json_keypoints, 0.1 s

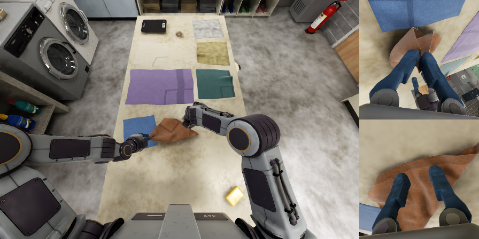R 443 -48 879, 6 7 -100, -67 -74 -9, 26. L 349 170 932, 48 -25 -84, 87 1 50, 1. Base. Head 0 69. Camera 216 0 1530, 36 0 -93, 0 -100 0
{"right": {"points": [435.4, -56.7, 998.5, 458.0, -31.5, 881.1, 427.1, -65.4, 876.9]}, "left": {"points": [291.2, 200.1, 1032.9, 358.3, 170.4, 937.4, 339.8, 170.2, 926.8]}, "base": [0.0, 0.0, 0.000], "head": [0.002, 1.200]}

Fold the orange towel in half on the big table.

{"right": {"points": [431.9, -59.5, 998.6, 454.0, -34.5, 881.0, 423.1, -68.4, 877.0]}, "left": {"points": [287.3, 197.2, 1032.9, 353.8, 167.4, 937.0, 336.4, 167.2, 927.1]}, "base": [2.8, 1.6, 0.000]}
